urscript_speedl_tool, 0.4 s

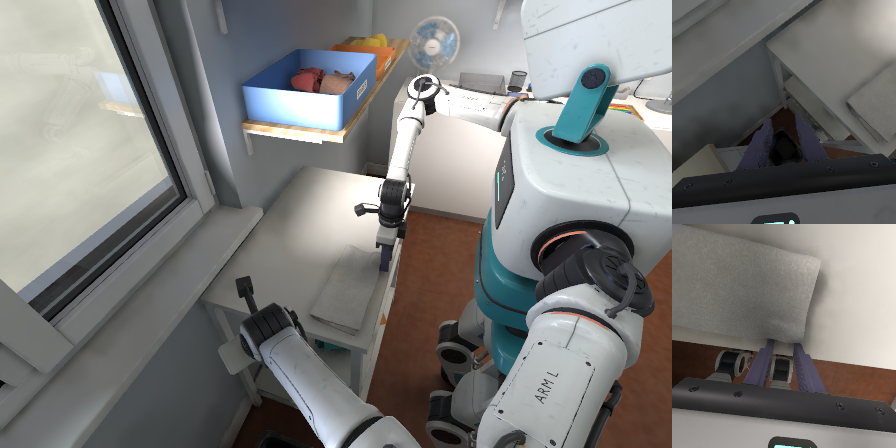R 133 750 671, 1 100 1, 32 -1 95, 34. L -183 630 343, -31 86 39, 79 0 62, 40. Base. Camera 1545, -2 66 75, 100 2 0

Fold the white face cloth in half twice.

speedl(in_tool([-0.001, -0.026, -0.092, 0.02, 0.14, 0.00]), a=5) # right
rq_move(172) # right
speedl(in_tool([0.000, 0.000, 0.000, 0.00, 0.00, 0.00]), a=5) # left
rq_move(175) # left
set_base([0.000, 0.000, 0.000])
